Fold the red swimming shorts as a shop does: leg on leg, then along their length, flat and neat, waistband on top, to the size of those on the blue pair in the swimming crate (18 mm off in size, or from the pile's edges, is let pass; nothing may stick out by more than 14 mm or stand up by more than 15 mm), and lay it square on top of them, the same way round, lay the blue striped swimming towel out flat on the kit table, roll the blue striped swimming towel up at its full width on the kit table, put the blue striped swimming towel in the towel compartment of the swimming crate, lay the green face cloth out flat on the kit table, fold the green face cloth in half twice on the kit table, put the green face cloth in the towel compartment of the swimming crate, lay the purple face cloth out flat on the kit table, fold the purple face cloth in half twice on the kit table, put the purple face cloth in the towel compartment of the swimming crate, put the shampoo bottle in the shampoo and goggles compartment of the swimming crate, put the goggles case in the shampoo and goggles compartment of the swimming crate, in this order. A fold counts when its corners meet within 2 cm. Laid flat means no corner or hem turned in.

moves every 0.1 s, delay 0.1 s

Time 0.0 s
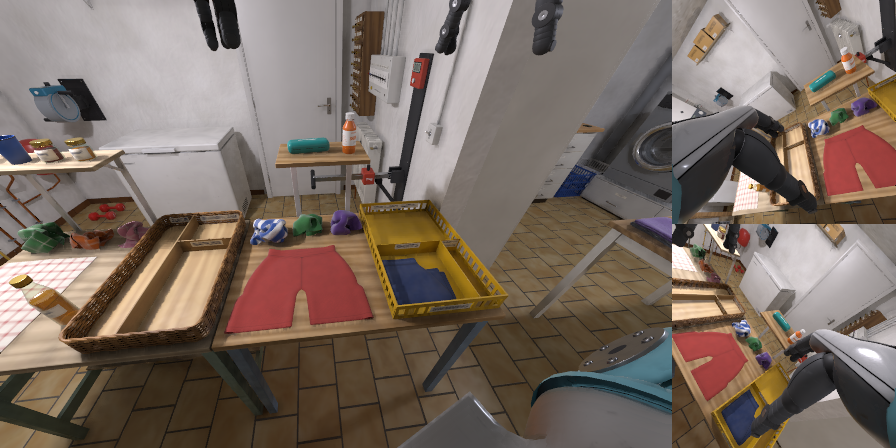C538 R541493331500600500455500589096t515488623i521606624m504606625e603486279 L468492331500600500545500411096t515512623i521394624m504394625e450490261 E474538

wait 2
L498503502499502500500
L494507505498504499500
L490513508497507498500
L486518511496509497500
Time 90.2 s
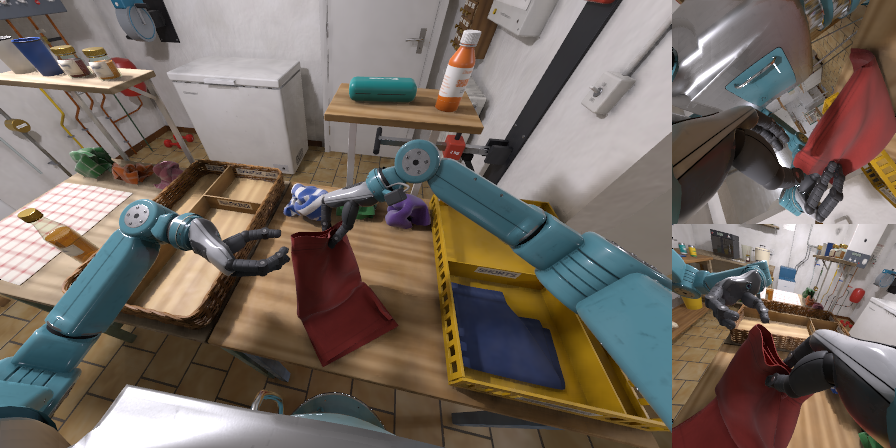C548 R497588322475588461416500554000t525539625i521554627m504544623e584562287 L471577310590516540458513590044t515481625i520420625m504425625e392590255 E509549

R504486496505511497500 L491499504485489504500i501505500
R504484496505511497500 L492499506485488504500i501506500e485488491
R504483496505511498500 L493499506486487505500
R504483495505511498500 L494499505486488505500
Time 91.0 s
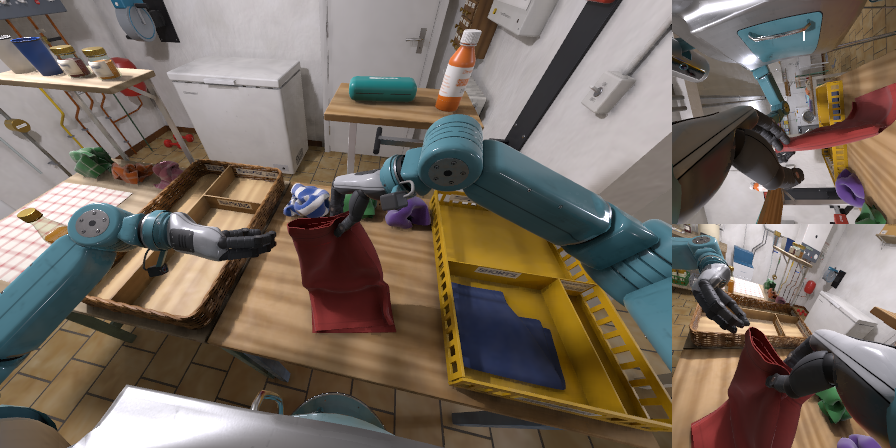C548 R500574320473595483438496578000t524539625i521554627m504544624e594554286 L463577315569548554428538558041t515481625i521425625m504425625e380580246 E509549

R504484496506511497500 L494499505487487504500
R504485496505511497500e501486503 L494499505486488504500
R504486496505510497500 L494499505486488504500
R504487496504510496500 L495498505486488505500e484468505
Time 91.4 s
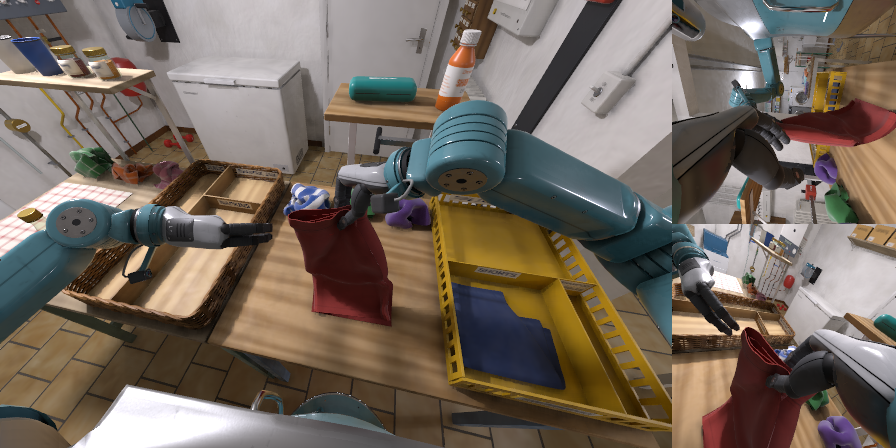C548 R502568319475597495451491587000t524539625i521554627m504544624e595549287 L460578317555563554417542535041t515481625i521425625m504425625e375572246 E509549

R503488496504510496500 L495498505486488505500e485466507
R503487497504510497500 L495498505486487504500e487464508
R504487497504510497500 L495499505486487504500
R504487496503510496500 L495499505486488504500
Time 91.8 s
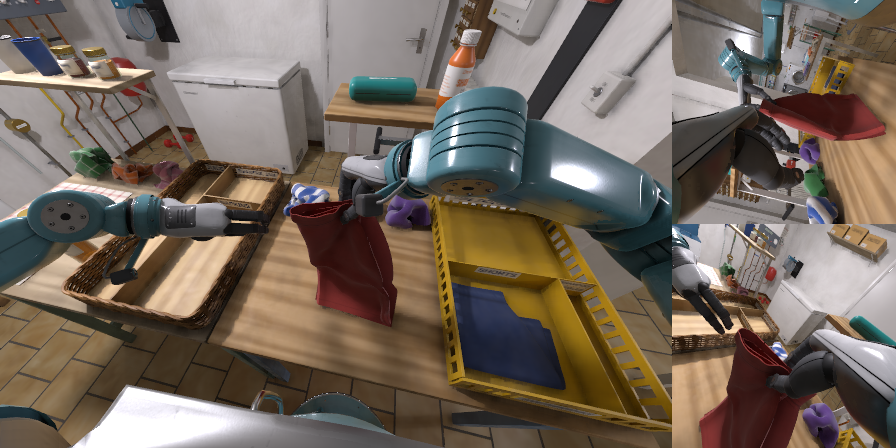C548 R504563317479598505464488593000t524539625i521554627m504544624e593544289 L458577319541577549410541510041t515481625i521425625m504425625e368558248 E509549

R503487496504510496500 L495498506486488504500
R503487497504511496500 L495499506486488505500
R504487497504511496500 L496498505486487505500
R505487497504510496500 L496499505486487504500
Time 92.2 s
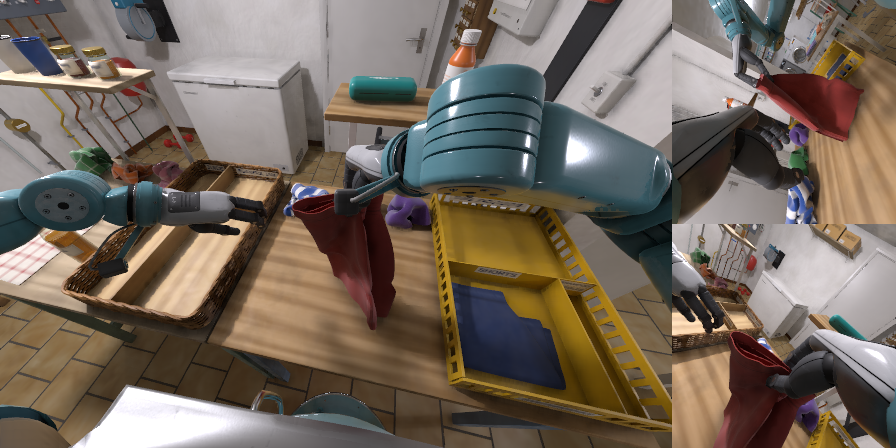C548 R506557316486598513478484596000t523539625i521554627m504544624e588538291 L455577321527589538407534486041t515481625i521425625m504425625e366542254 E509549

R504487496504510497500e491476503 L496499506486488504500
R504488496503510497500e492467501 L495499506486488505500
R504488497503510496500e491465500 L496499506486487505500
R504488497504510496500e491469500 L496500506486487504500
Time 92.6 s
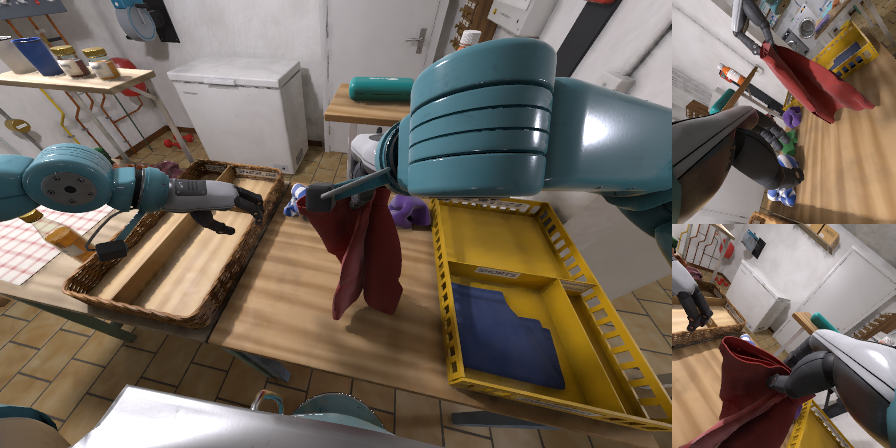C548 R508552315493598520491480598000t523539625i521554627m504544624e585528293 L453577323515596522410523463041t515481625i521425625m504425625e368524260 E509549

R504487497504511497500e489468498 L496499506486488504500
R504489497503510497500e490471497 L496500505487489504500
R503492499502506498500e494481497 L498499503493493503500
R501497499
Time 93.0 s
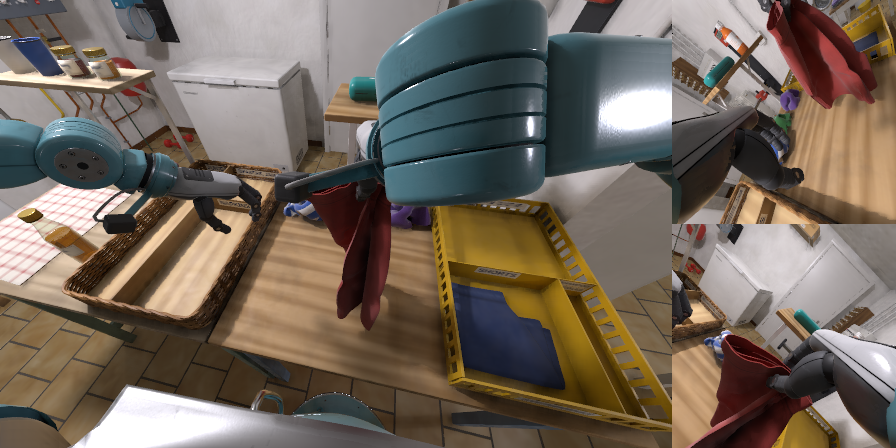C548 R510548314501597526505474597000t523539625i521554627m504544624e580515292 L451577325507600505417509445041t515481625i521425625m504425625e373511266 E509549

hold
hold
hold
hold
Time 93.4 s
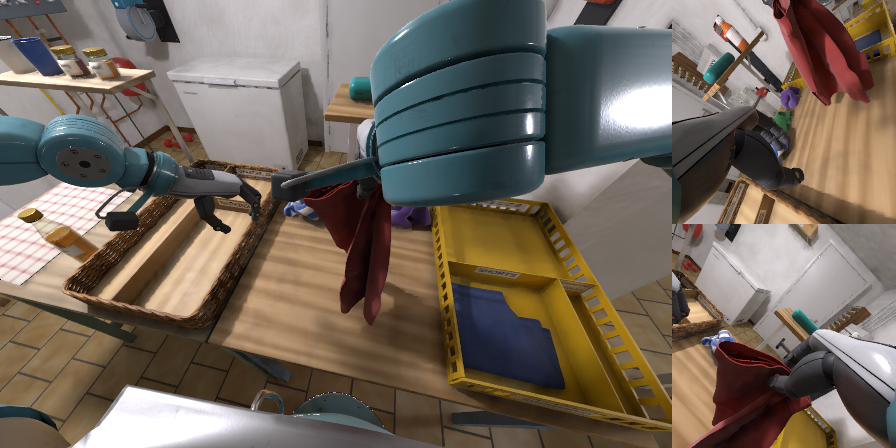C548 R510547314501597526505474597000t523539625i521554627m504545624e580514292 L451577325507600505417508444041t515481625i521425625m504425625e374509267 E509549

hold
hold
hold
hold
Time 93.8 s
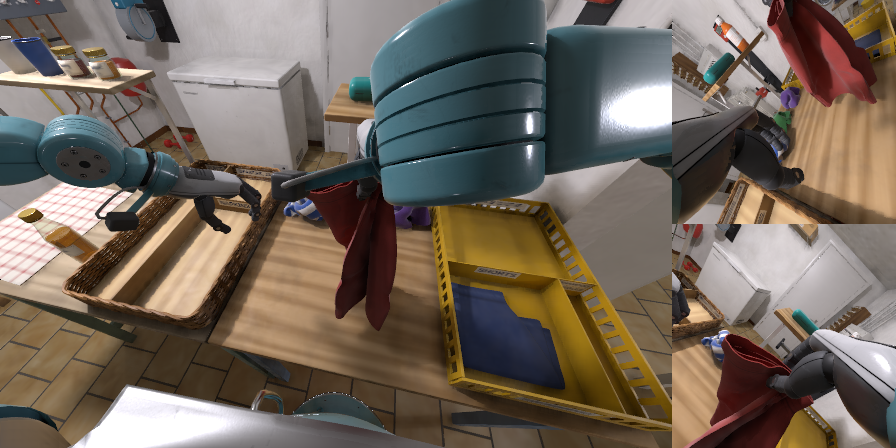C548 R510547314501597526505474597000t523539625i521554627m504545624e580514292 L451577325507600505417509444041t515481625i521425625m504425625e374509267 E509549

hold
hold
hold
hold
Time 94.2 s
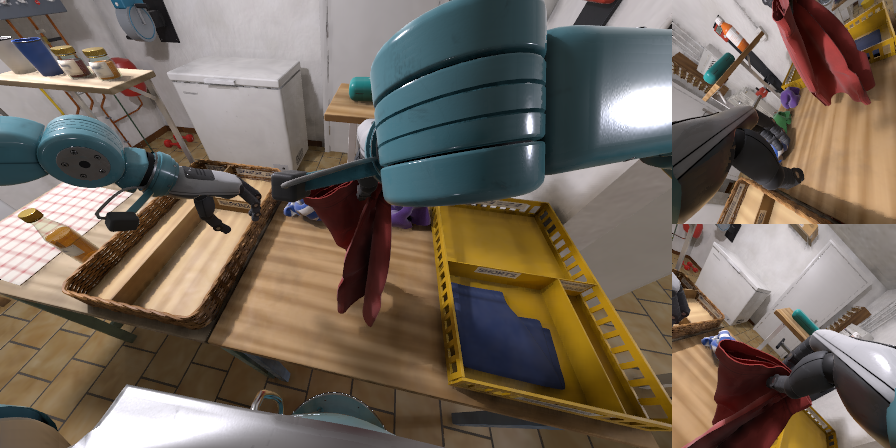C548 R510547314501597526505474597000t523539625i521554627m504545624e580514292 L451577325507600505417509444041t515481625i521425625m504425625e374509267 E509549

hold
hold
hold
hold
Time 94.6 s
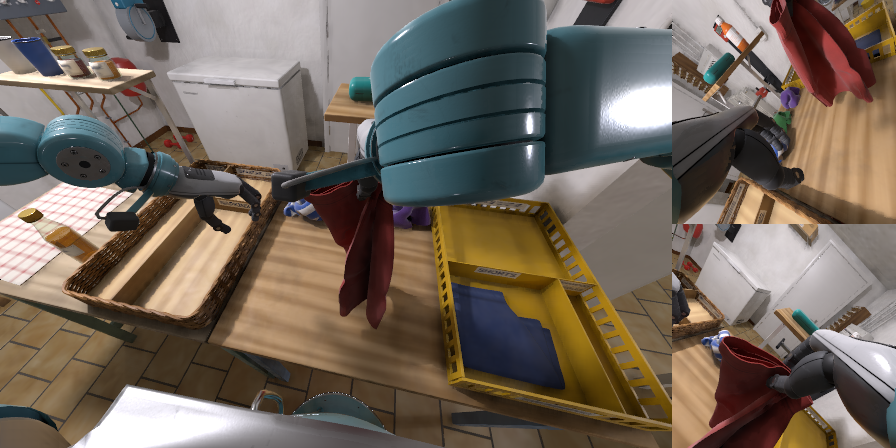C548 R510547314501597526505474597000t523539625i521554627m504545624e580514292 L451577325507600505417509444041t515481625i521425625m504425625e374509267 E509549

hold
hold
hold
hold
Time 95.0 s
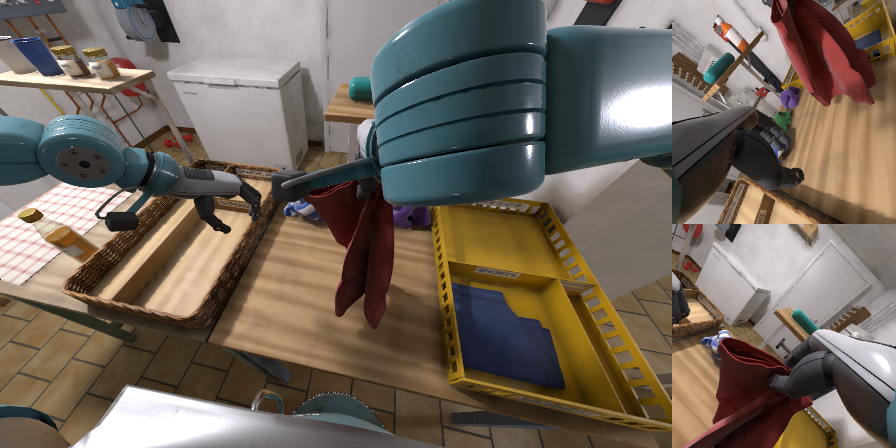C548 R510547314501597526505474597000t523539625i521554627m504545624e580514292 L451577325507600505417509444041t515481625i521425625m504425625e374509267 E509549

hold
hold
hold
hold
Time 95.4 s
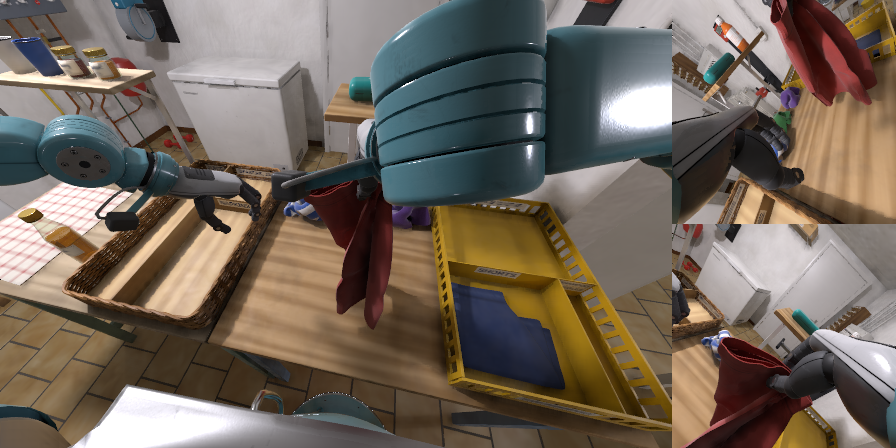C548 R510547314501597526505474597000t523539625i521554627m504545624e580514292 L451577325507600505417509444041t515481625i521425625m504425625e374509267 E509549

hold
hold
hold
R500500500
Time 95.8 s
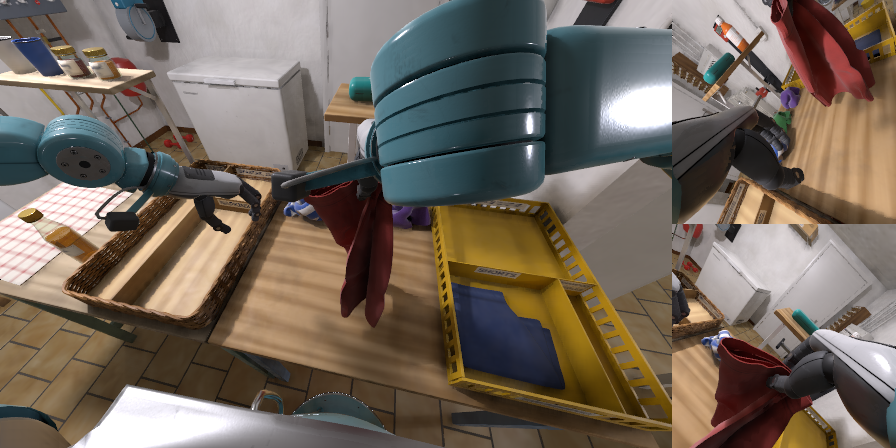C548 R510547314501597526505474597000t523539625i521554627m504545624e580514292 L451577325507600505417509444041t515481625i521425625m504425625e374509267 E509549

R500501500 L500501500
Re500498499 Le500497502
L500501500499500500500e502492503
R500500500e501493498 Le503486504
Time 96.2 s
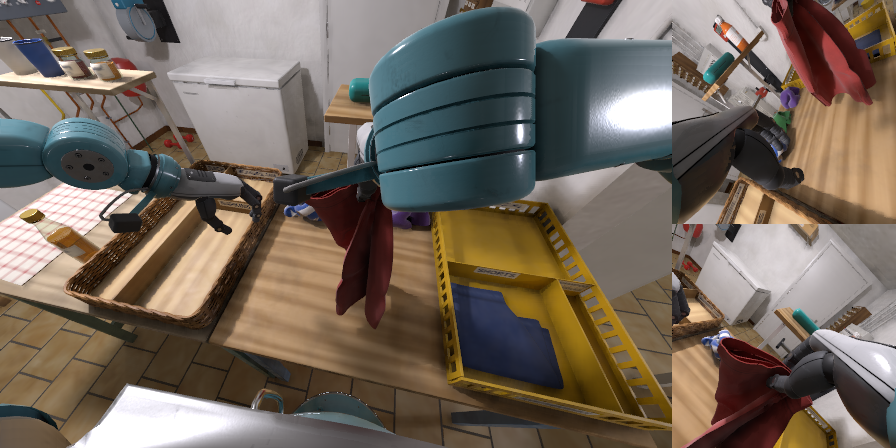C548 R510549315501597526505474597000t523539625i521554627m504545624e580515292 L451579326507600505417508444041t515481625i521425625m504425625e374510268 E509549

Re501492497 Le504484505
Re501490497 Le505481506
Re501493497 Le505482507
Re501492497 Le506481508
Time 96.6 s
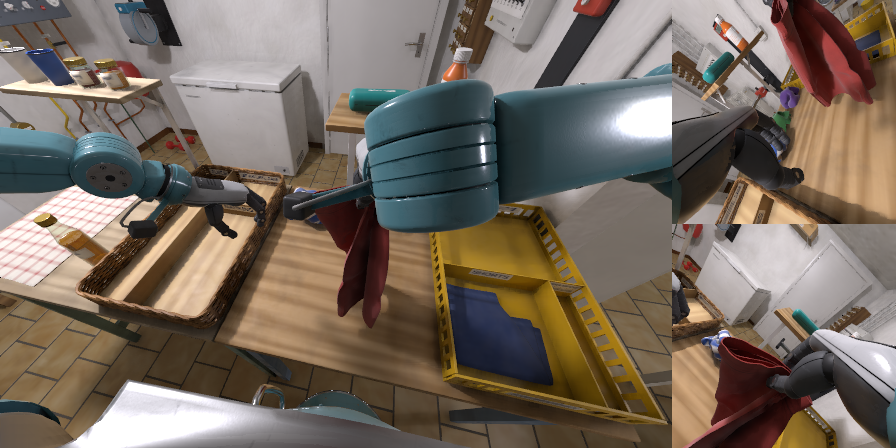C548 R510555317501597526505474597000t523539625i521554627m504545624e581518293 L451585327507600504417508444041t515481625i521425625m504425625e376510272 E509549

Re501490497 Le506480508
Re500490497 Le507481509
Re500490497 Le507482509
Re500491497 Le506484508
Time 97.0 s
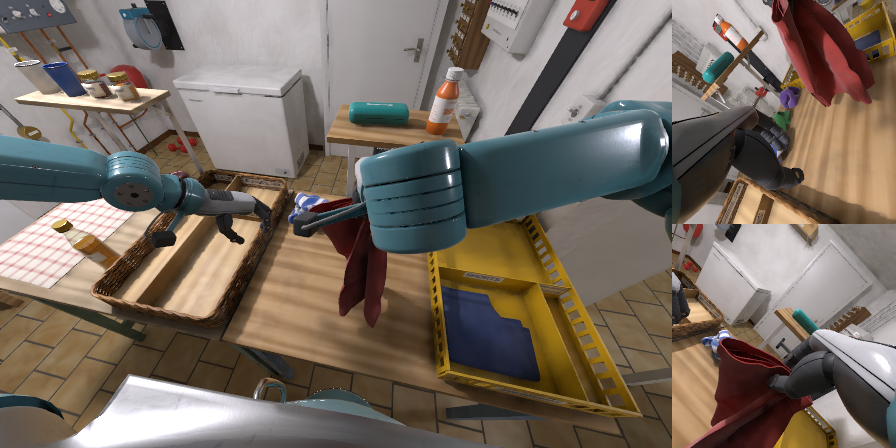C548 R511564320501597525505474597000t523539625i521554627m504545624e581523294 L451594330507600504417508444041t515481625i521425625m504425625e379511278 E509549

R500499500e500491497 Le504488507
Re500490497 L500499500e502492506
Re500491497 Le500495504
Re500493498 Le499498502
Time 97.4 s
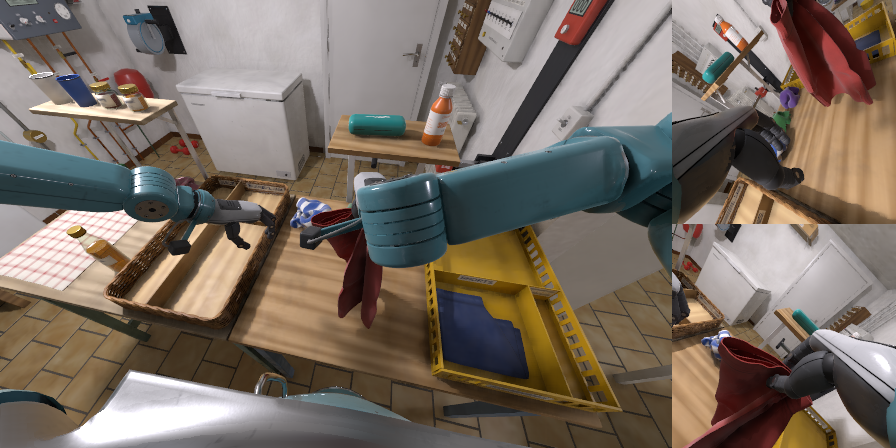C548 R511572322501597526505474597000t523539625i521554627m504545624e582527295 L452602332507600504417508444041t515481625i521425625m504425625e381514284 E509549

hold
R500499500 L500499500
hold
hold
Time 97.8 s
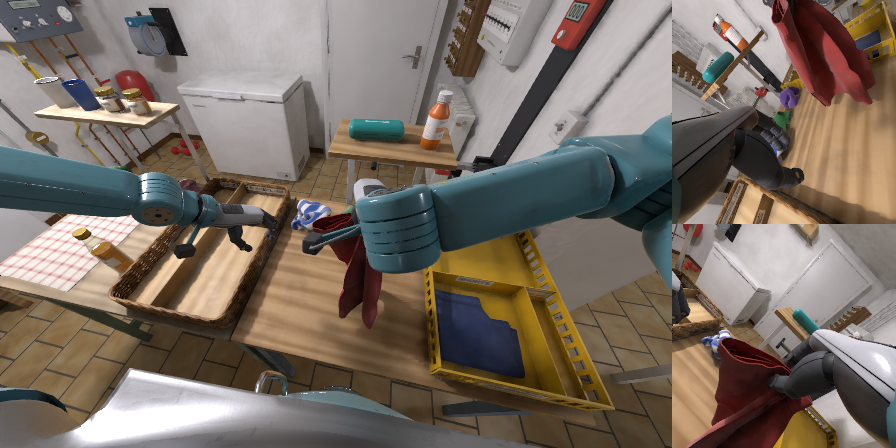C548 R511575322501597525505475597000t523539625i521554627m504545624e582528295 L452605332507600504417508444041t515481625i521425625m504425625e381515285 E509549

hold
hold
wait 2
L499499500500499500500
L496498501500498500500e499498498
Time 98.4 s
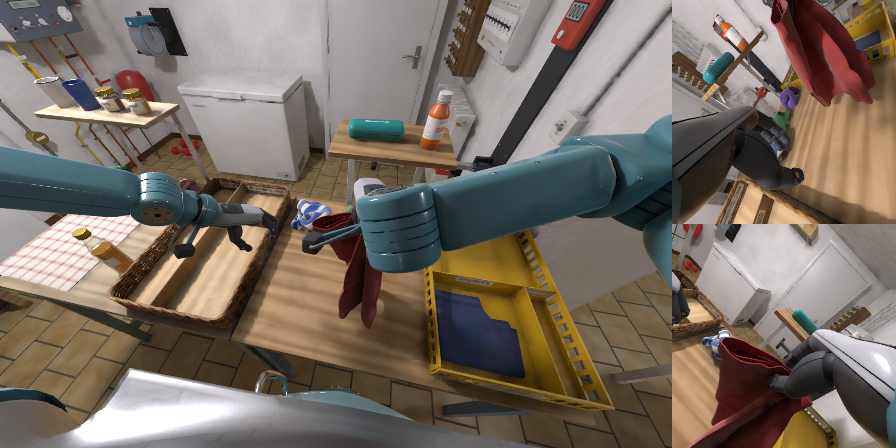C548 R511574322501597526505474597000t523539625i521554627m504545624e582528296 L452604333507600504417508444041t515481625i521425625m504425625e381515285 E509549

L492496503500497500500e498497496
L488493504501495501500e494497491
L485492504500493501500e491499487
L482490504500491501500e490499484
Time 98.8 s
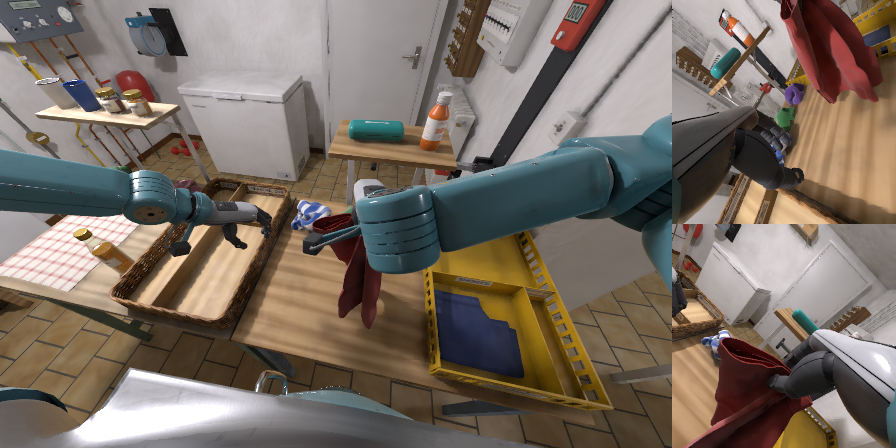C548 R511575322501597526505474597000t523539625i521554627m504545624e582528296 L448603334506600505421508439041t515481625i521425625m504425625e379515283 E509549

L480489505500490501500e489500482
L479487504499489500500
L479487503499487499500
L480487502499487498500e486508476
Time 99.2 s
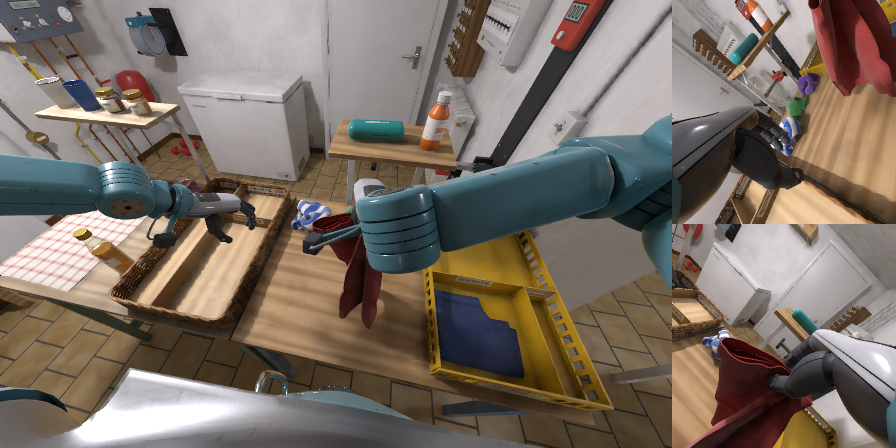C548 R511575322501597526505474597000t523539625i521554627m504545624e582528296 L438597336505600505433507426041t515481625i521425625m504425625e373516272 E509549

L482487500498487497500
L486487499497487496500
L490489498497487495500
L495490497497488494500
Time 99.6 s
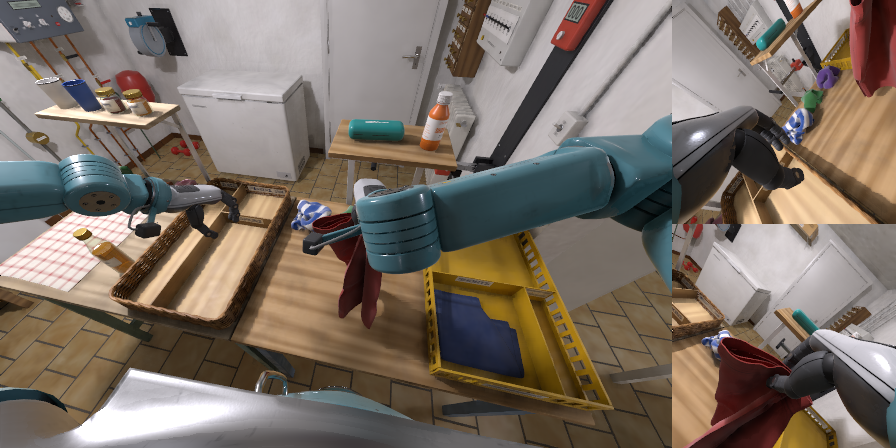C548 R511575322501597526505474597000t523539625i521554627m504545624e582528296 L433592335510599504447508416041t515481625i521425625m504425625e369521265 E509549

L501490497496489492500
L508490496496491491500e496527492
L514490496496493491500e499533494
L519489496496495491500e501535500
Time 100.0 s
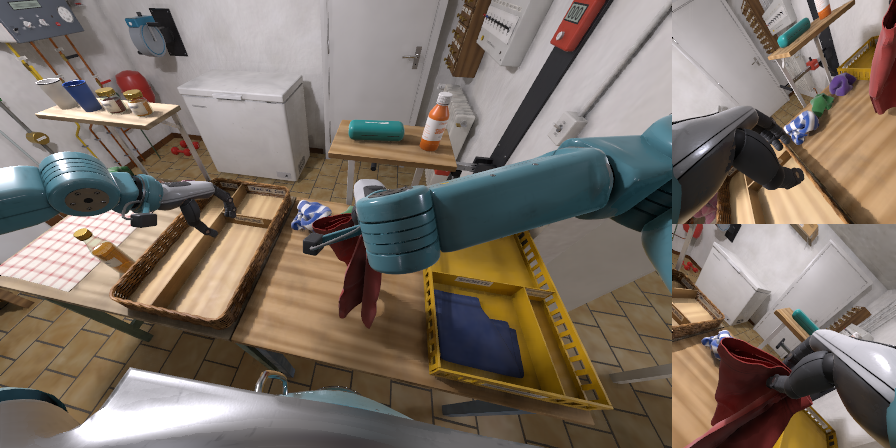C548 R511575322501597526505474597000t523539625i521554627m504545624e582528296 L435589334521598501461509408041t515481625i521425625m504425625e366532259 E509549

L524488497496497491500e504533506
L529485497496499492500e507530512
L532485496496500493500e510526518
L534484495497502494500e512524521
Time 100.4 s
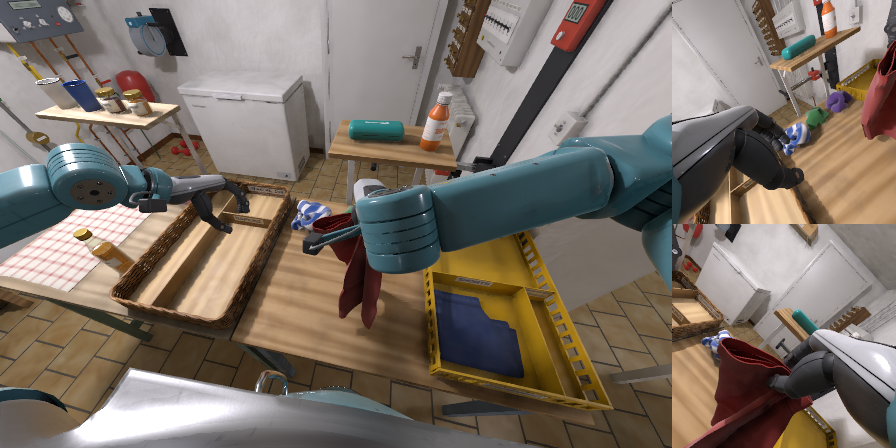C548 R511575322501597526505474597000t523539625i521554627m504545624e582528296 L446583332533594496466508406041t515481625i521425625m504425625e368545261 E509549

L535482494498504495500e514520524
L534481493499505496500e515516525
L533480492499505497500e516511527
L531481492499505499500e516508527
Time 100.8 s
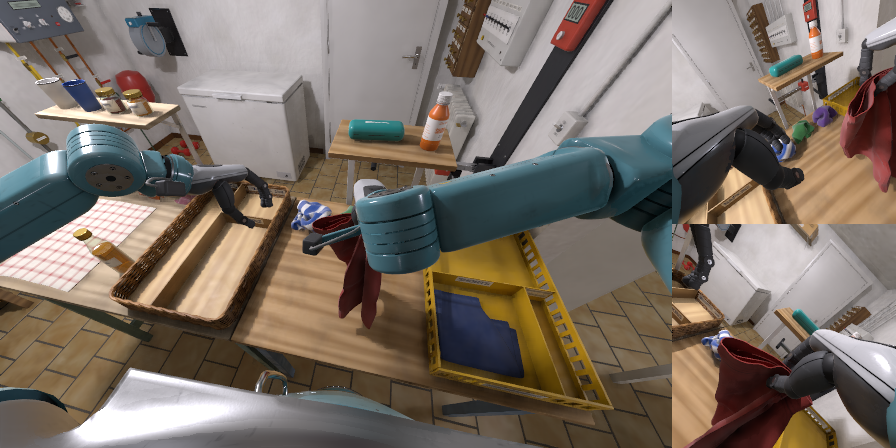C548 R511575322501597526505474597000t523539625i521554627m504545624e582528296 L461575329539592491461508408041t515481625i521425625m504425625e373554271 E509549

L528482491500506500500e517503526
L525483491501506501500e516500524
L522485491502505501500e514498521
L518487492502504502500e513496519
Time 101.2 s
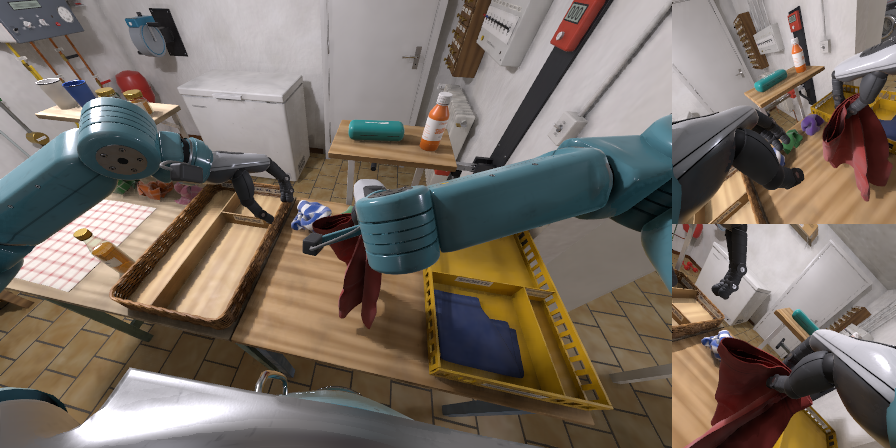C548 R511575322501597526505474597000t523539625i521554627m504545624e582528296 L473567325537592489453508412041t515481625i521425625m504425625e382556284 E509549

L515489493501504502500e512495517
L512491494501503502500e510495514
L509494495501502501500e507496509
L505495496501502501500
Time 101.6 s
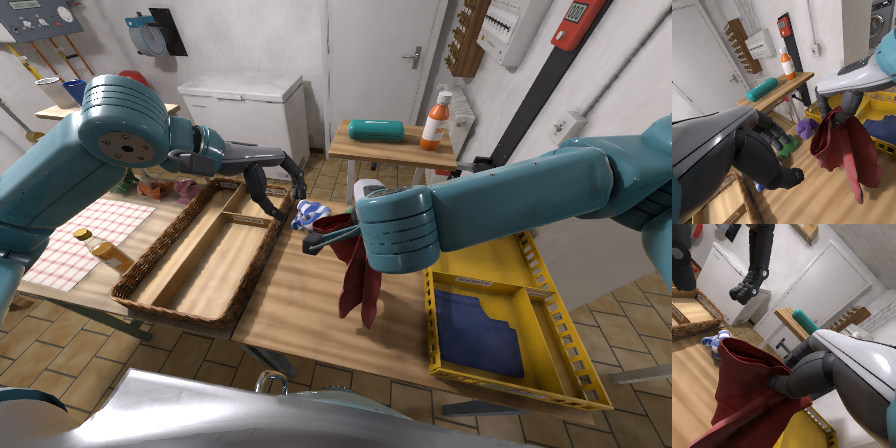C548 R511575322501597526505474597000t523539625i521554627m504545624e582528296 L478563323534593489450508414041t515481625i521425625m504425625e386554289 E509549

L503497498
hold
hold
hold
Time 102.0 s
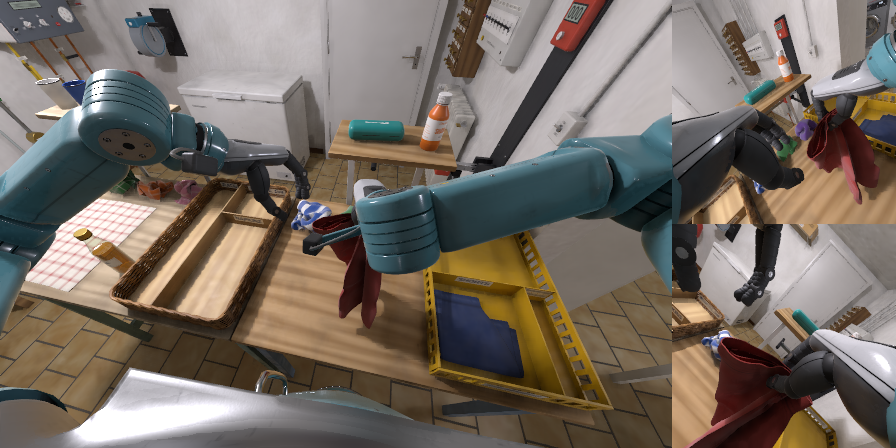C548 R511575322501597526505474597000t523539625i521554627m504545624e582528296 L479563322533594489448508415041t515481625i521425625m504425625e387553291 E509549

hold
Lt500502500i500498501m500502499
Lt500509501i499489502m500514492
Lt500520501i496479501m501525477
Lt500526499i495475498m502528461
Lt500522497i495482496m502515462
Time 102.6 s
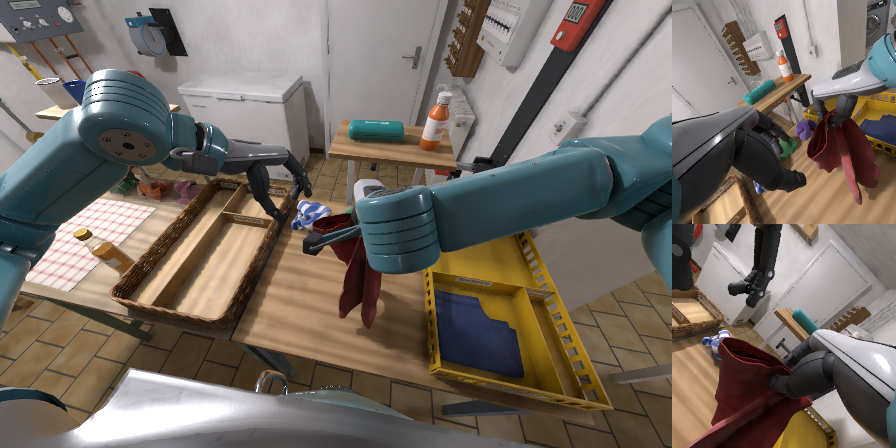C548 R511575322501597526505474597000t523539625i521554627m504545624e582528296 L479563322533594489448508415049t515491626i520413627m504440615e387553291 E509549

Lm501506478
Li499497499m500502492
Lm500501495
hold
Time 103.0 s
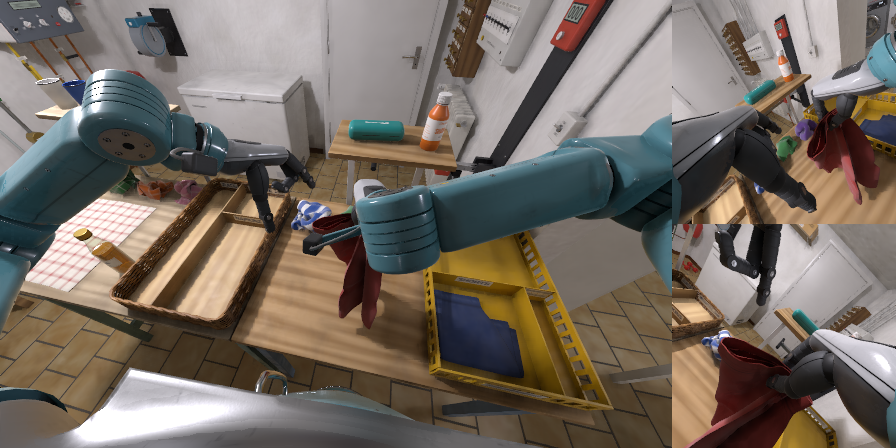C548 R511575322501597526505474597000t523539625i521554627m504545624e582528296 L479563322533594489448508415071t515512623i515395624m506457579e387553291 E509549

Lt500495501
L504502500i500504502
L510503501t500495501i500506501
L514505501t500492501i500508501
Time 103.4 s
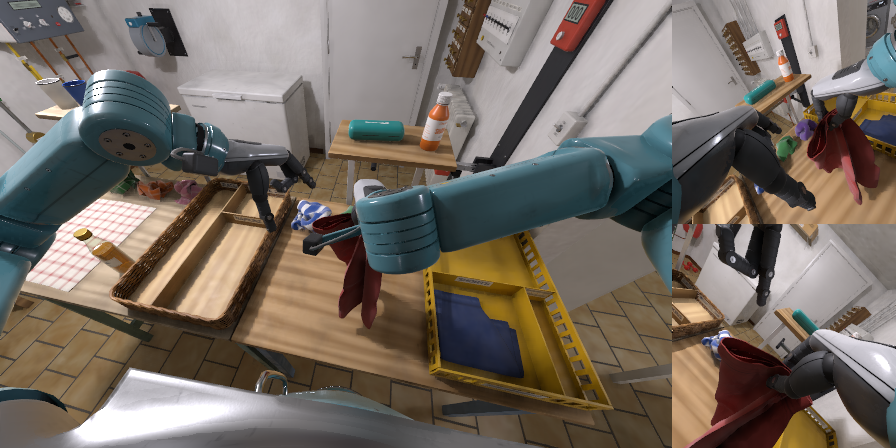C548 R511575322501597526505474597000t523539625i521554627m504545624e582528296 L480563322534594489448508415067t515509624i515396624m506457575e387554291 E509549

L514506501t500493501i500508501
L512506501t500494500i500506500
L511507500t500495500i500506500
L510508500t500491500i500509500
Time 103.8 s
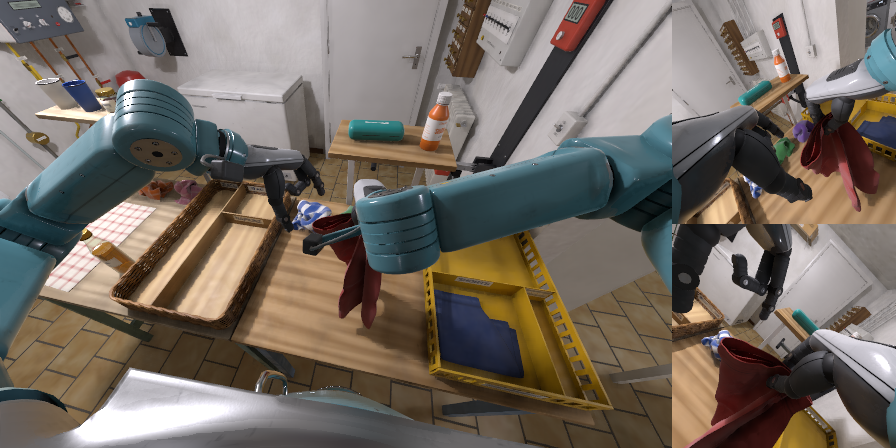C548 R511575322501597526505474597000t523539625i521554627m504545624e582528296 L486565323533594489448508415053t515500624i515407625m506457575e393557296 E509549

L509508500t500498500i500502500
L508509499t500492500i500507500m500500498
L507509498t500498500i500503500m500499500
L507510498t500496500i500505500
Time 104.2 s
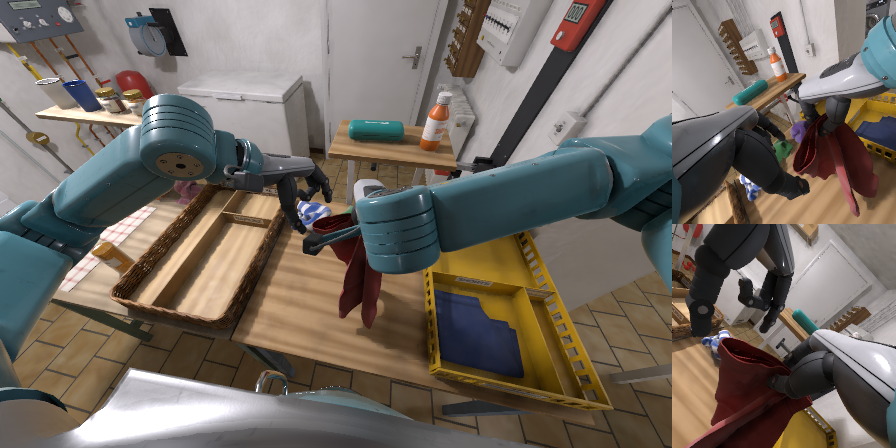C548 R511575322501597526505474597000t523539625i521554627m504545624e582528296 L489569323533594488448508415045t515495625i515413626m506457574e395558297 E509549

L506511499t500497500i500503500m500500501
L506511499
L505512499t500497500i500502500
L504513498i500504500m500500499
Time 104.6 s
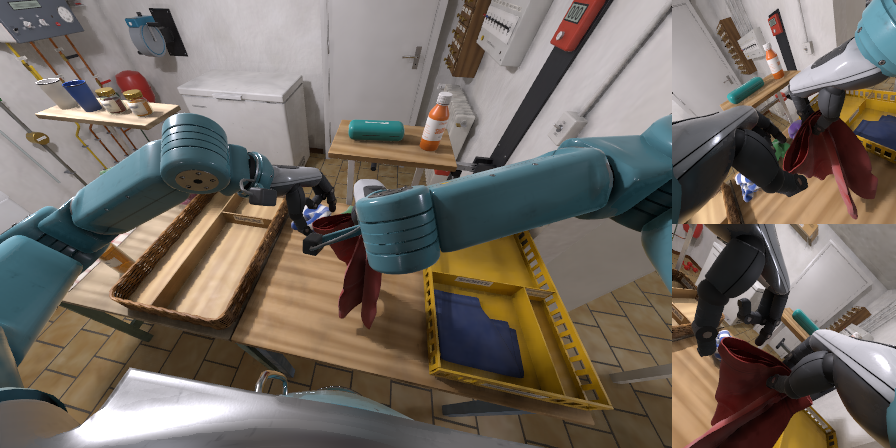C548 R511575322501597526505474597000t523539625i521554627m504545624e582528296 L492574322534594489448508415037t515490625i515418626m506456575e397562296 E509549

L503514498t500501500i500501500m500500499
L503515498t500499500i500501500
L503515498t500493499i500506499m500500499
L502511499t500498500i500499500m500500501
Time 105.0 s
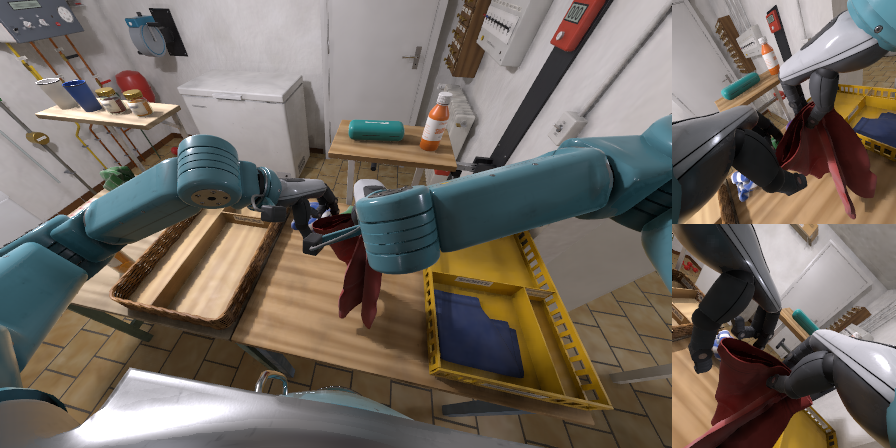C548 R511575322501597526505474597000t523539625i521554627m504545624e582528296 L494579322534594489448508415036t515489625i515420626m506456574e398565295 E509549

Li500498500m500500501
L500501500
hold
hold
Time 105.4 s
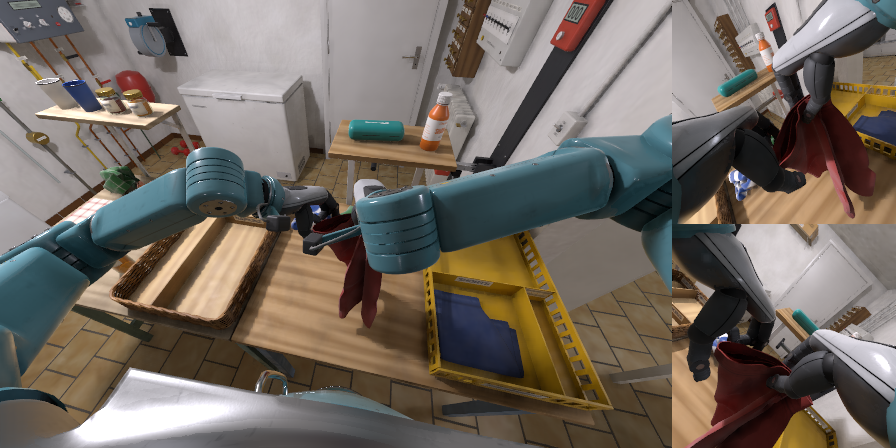C548 R511575322501597526505474597000t523539625i521554627m504545624e582528296 L494582321533594489448508415033t515487624i515420625m506456574e398566294 E509549

hold
hold
hold
hold
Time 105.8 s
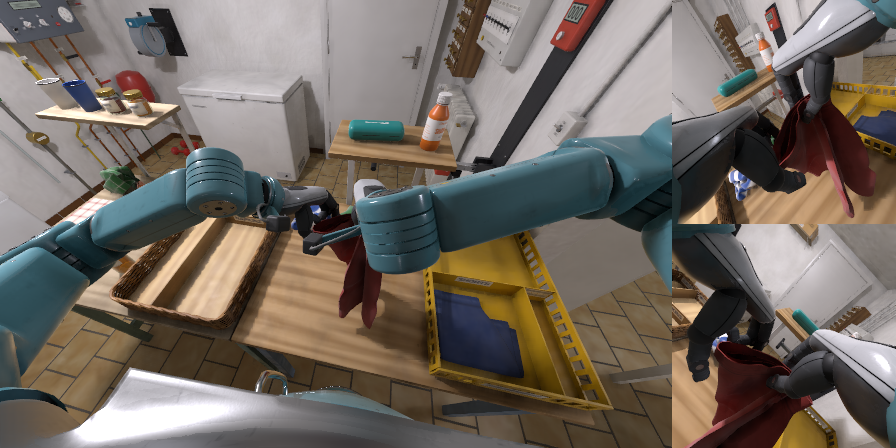C548 R511575322501597526505474597000t523539625i521554627m504545624e582528296 L494582321533594489448508415034t515487625i515420625m506456574e398566294 E509549

hold
Lt500499500
Lt500494500i500506500
Lt500488500i500512500
Lt500488500i500512500
Lt500493500
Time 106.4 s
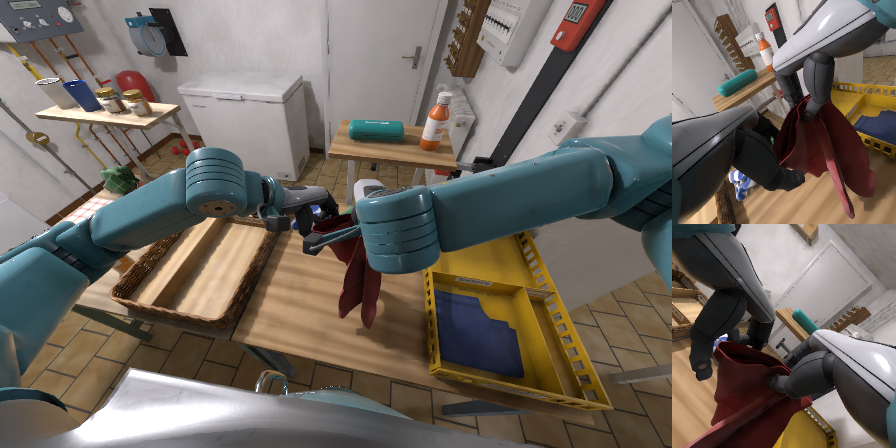C548 R511575322501597526505474597000t523539625i521554627m504545624e582528296 L494582321533594489448508415025t515482625i515426625m506456574e398566294 E509549

Lt501494499i501507499m500500499
Lt501484495i502517495m500500497
Lt502475492i503524491
Lt502479492i503520492m500500497
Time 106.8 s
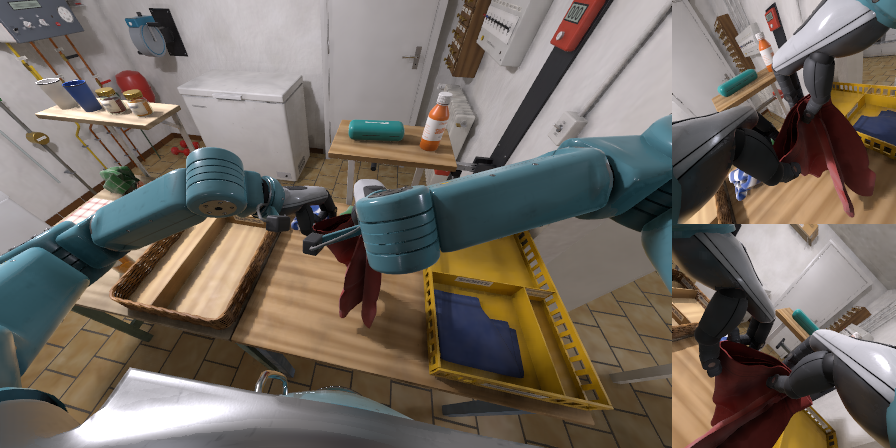C548 R511575322501597526505474597000t523539625i521554627m504545624e582528296 L494582321533594489448508415007t516470623i516438624m506456573e398566294 E509549

Lt502485495m500500497
Li502514495m500500497
Lt502485494i502515494m500500497
Lt502483494i503517494m500500497
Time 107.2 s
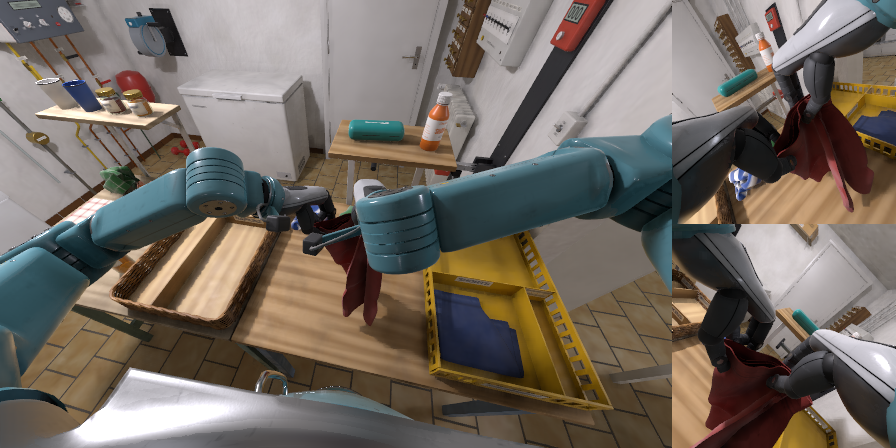C548 R511575322501597526505474597000t523539625i521554627m504545624e582528296 L494582321533594489448508415000t515462622i517445623m506456569e398566294 E509549

Li503517493m500500497
Lt503481493i504518492m500500497
Lt503480492i504519491m500500497
Li504519492
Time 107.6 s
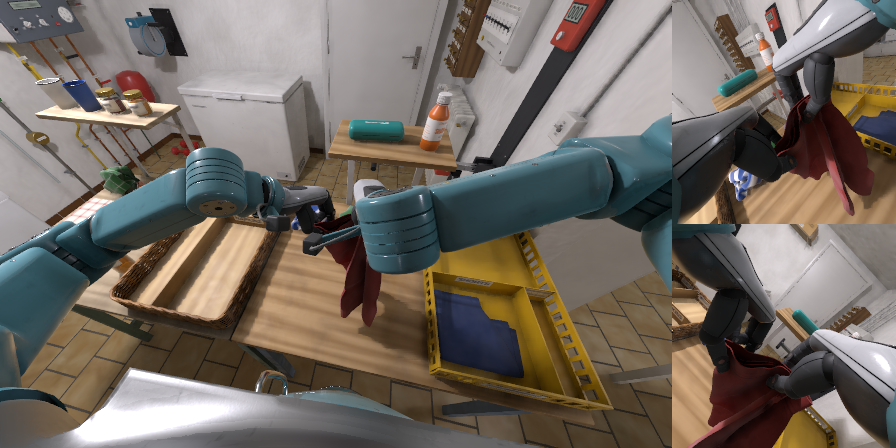C548 R511575322501597526505474597000t523539625i521554627m504545624e582528296 L494582321534594489448508415000t515462622i516446623m506456566e398566294 E509549

Lm500499498
hold
Lt503479492i504520491
hold
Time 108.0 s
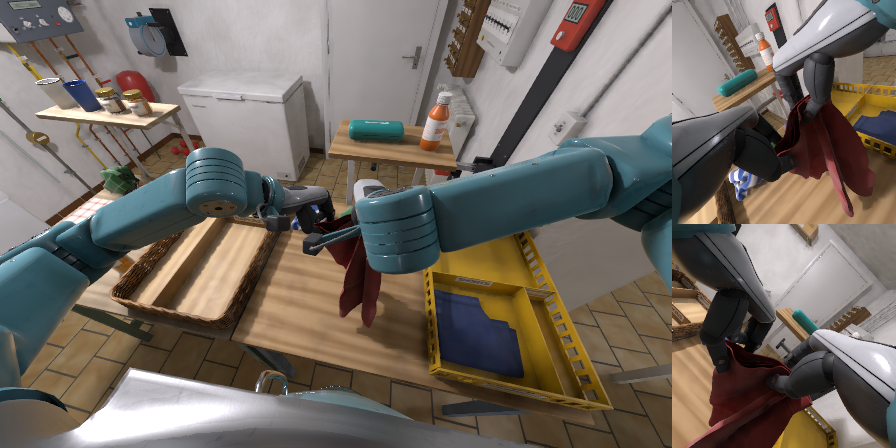C548 R511575322501597526505474597000t523539625i521554627m504545624e582528296 L494582321534594489448508415000t515463623i516446624m506455563e398566294 E509549

Lt503478491
Lt503477491i504521490
hold
hold
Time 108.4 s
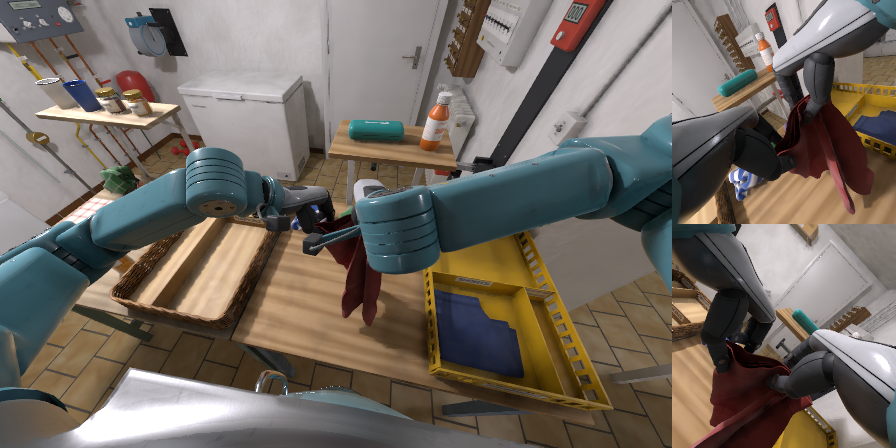C548 R511575322501597526505474597000t523539625i521554627m504545624e582528296 L494582321534594489448508415000t515462623i516446624m506455563e398566294 E509549

Li504522490
hold
Lt503477490
Lt503476490i504522489
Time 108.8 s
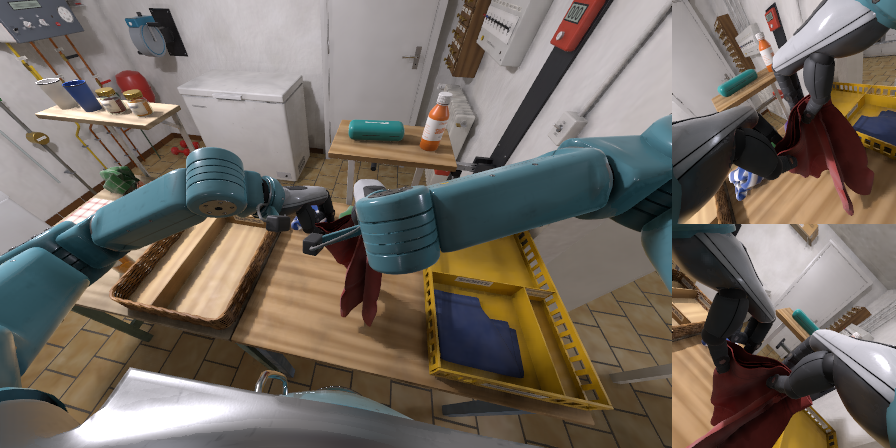C548 R511575322501597526505474597000t523539625i521554627m504545624e582528296 L494582321534594489448508415000t515462624i516446624m506455563e398566294 E509549

hold
hold
hold
L499497501501499502500
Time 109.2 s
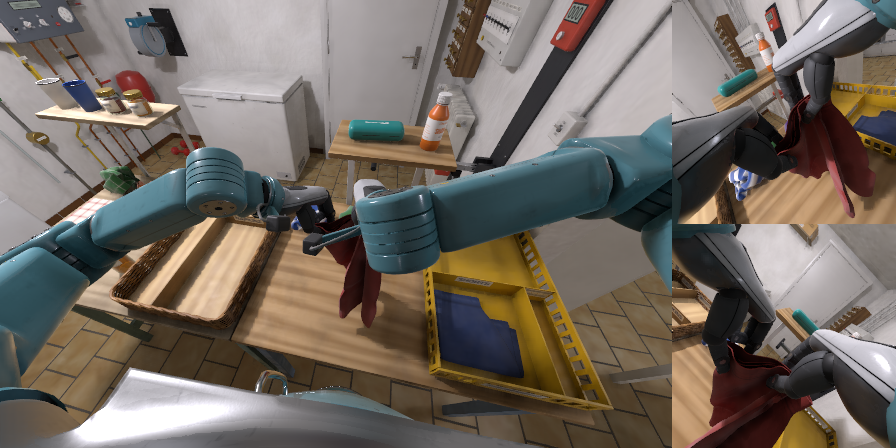C548 R511575322501597526505474597000t523539625i521554627m504545624e582528296 L494582321534594489448508415000t515462624i517446625m506455563e398566294 E509549

L499494502503497503500i503523489
L500493502503497503500
L500493502503497503500
L499494502503498503500
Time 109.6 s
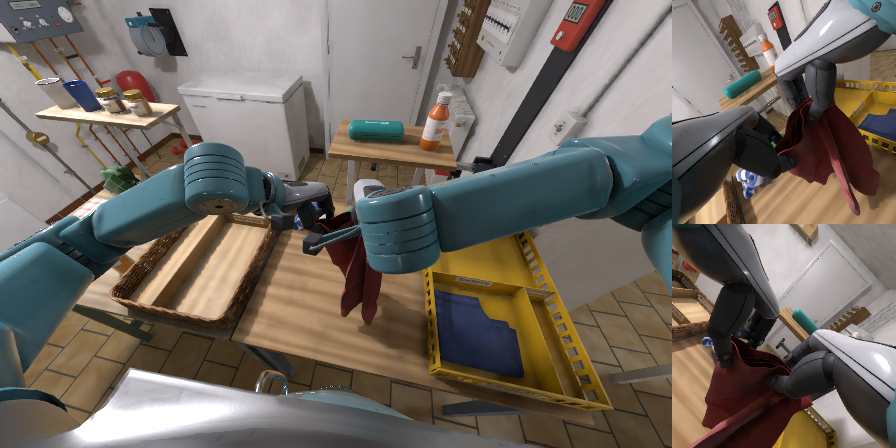C548 R511575322501597526505474597000t523539625i521554627m504545624e582528296 L494580322530595493451509413000t515463624i518446625m506455563e399565296 E509549

L499494502503498503500
L499493502503497503500
L500493502503497502500
L500493502503497502500
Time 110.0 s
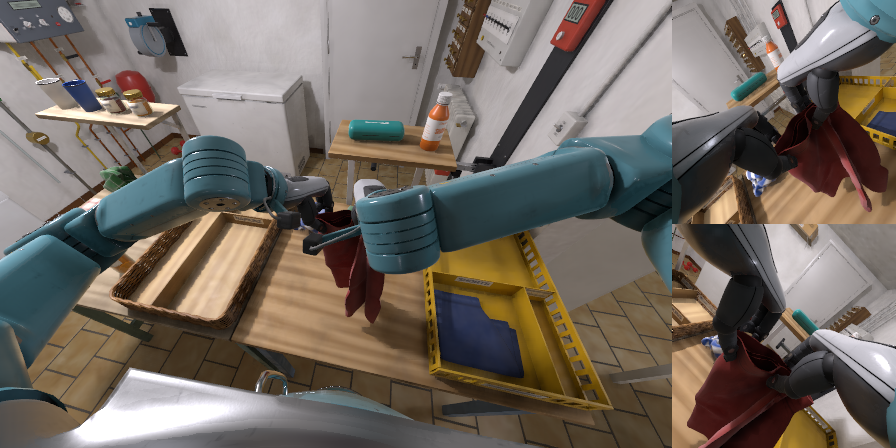C548 R511575322501597526505474597000t523539625i521554627m504545624e582528296 L493577323526596498454511412000t515463624i518446625m506455563e401564299 E509549

L499493502503498503500
L499493502503498503500
L500493502503498503500
L500496501502498502500
